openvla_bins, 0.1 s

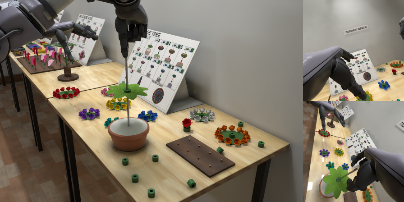R -68 -137 768, 0 92 39, 10 -38 92, 25, tips 15 19 121, 23 75 125, 5 44 67, -12 42 59, -27 39 53. L -244 -191 988, 66 71 24, -67 71 -22, 96, tips 15 12 123, 26 -105 124, 5 -106 125, -16 -106 122, -40 -102 103. Base. Camera 468, 0 -92 -39

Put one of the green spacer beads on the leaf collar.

128 128 128 128 128 128 179 128 125 128 128 131 128 128 128 128 128 128 130 128 128 129 128 128 128 128 128 128 255 128 128 128 128 128 128 128 128 128 128 128 128 128 128 128 128 128 128
